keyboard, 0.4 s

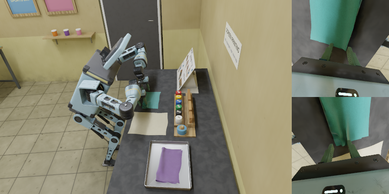R -117 1072 1414, 24 97 -3, 96 -24 -12, 44. L -90 1072 1625, 24 97 -3, -96 24 12, 44. Base. Camera 1112, -5 58 81, 100 9 0

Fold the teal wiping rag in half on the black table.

R> a7 r13 w1 i1 j10 L> a8 r14 w1 i1 j9
